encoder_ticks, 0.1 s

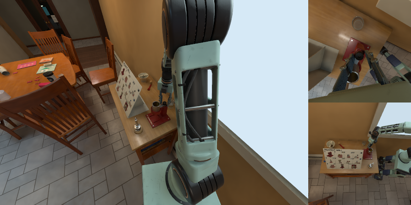R joints -16 24 -21 111 11 48 20, 472 -15 161, -1 -1 -100, -51 -86 1, 41. Torso joints 344. Base. Head -8 48. Camera -2 125 699, 67 -9 -74, -13 -99 0
1871,2319,1811,3313,2169,2591,2270,41,344,0,0,2048,1961,2592

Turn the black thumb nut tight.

1870,2319,1811,3313,2169,2591,2270,1,344,0,0,2048,1961,2592
